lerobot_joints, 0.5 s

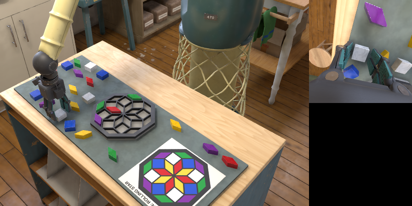R joints 128 16 -11 87 -1 -40 -84, 799 -469 44, -1 1 -100, -91 41 1, 55. Torso joints 654. Base. Camera 1649 229 987, -71 -25 -66, -32 95 -1
{"j1.pos": 128.3, "j2.pos": 15.6, "j3.pos": -10.7, "j4.pos": 87.3, "j5.pos": -1.4, "j6.pos": -39.9, "j7.pos": -83.9, "grip.pos": 49, "t1.pos": 654.5, "forward.pos": 0.0, "left.pos": 0.0, "turn_left.pos": 0.0}

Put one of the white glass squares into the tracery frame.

{"j1.pos": 128.4, "j2.pos": 15.6, "j3.pos": -10.7, "j4.pos": 87.5, "j5.pos": -1.4, "j6.pos": -39.7, "j7.pos": -83.9, "grip.pos": 31, "t1.pos": 654.5, "forward.pos": 0.2, "left.pos": 0.0, "turn_left.pos": 0.0}
